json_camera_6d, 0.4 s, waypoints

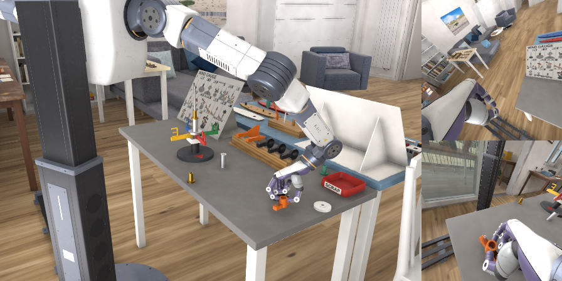R 222 191 1073, -13 99 0, -94 -12 32, 9, tips 18 29 107, 18 63 108, 7 44 66, -10 40 59, -21 40 53. L -520 -496 1528, 14 93 34, -14 36 -92, 0, tips 15 -38 125, 16 -56 126, 6 -44 74, -10 -40 66, -22 -39 59. Base. Camera 598, 0 -93 -36
{"right": {"position": [0.222, 0.191, 1.073], "rotation": [-0.317, -0.040, -0.948, -0.940, -0.121, 0.319], "gripper": 0.009, "thumb": [0.018, 0.029, 0.107], "index": [0.018, 0.063, 0.108], "middle": [0.007, 0.044, 0.066], "ring": [-0.010, 0.040, 0.059], "little": [-0.021, 0.040, 0.053]}, "left": {"position": [-0.520, -0.496, 1.528], "rotation": [0.981, -0.081, -0.175, -0.135, 0.356, -0.925], "gripper": 0.000, "thumb": [0.015, -0.038, 0.125], "index": [0.016, -0.056, 0.126], "middle": [0.006, -0.044, 0.074], "ring": [-0.010, -0.040, 0.066], "little": [-0.022, -0.039, 0.059]}, "base": [0.000, 0.000, 0.000]}

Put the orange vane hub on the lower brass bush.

{"right": {"position": [0.221, 0.184, 1.070], "rotation": [-0.321, -0.040, -0.946, -0.937, -0.133, 0.324], "gripper": 0.000, "thumb": [0.018, 0.035, 0.103], "index": [0.020, 0.055, 0.105], "middle": [0.007, 0.045, 0.063], "ring": [-0.010, 0.041, 0.057], "little": [-0.021, 0.040, 0.053]}, "left": {"position": [-0.519, -0.496, 1.528], "rotation": [0.981, -0.081, -0.175, -0.135, 0.355, -0.925], "gripper": 0.000, "thumb": [0.014, -0.039, 0.124], "index": [0.016, -0.056, 0.126], "middle": [0.006, -0.044, 0.074], "ring": [-0.010, -0.041, 0.066], "little": [-0.021, -0.039, 0.059]}, "base": [0.000, 0.001, 0.000]}
